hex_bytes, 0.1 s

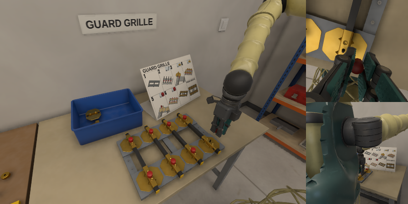R 294 452 427, 1 100 0, 87 -1 50, 16. Base. Camera 555, 1 58 81, 100 -1 0

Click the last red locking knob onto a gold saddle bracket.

7FA7A783C800800800FFF800800800
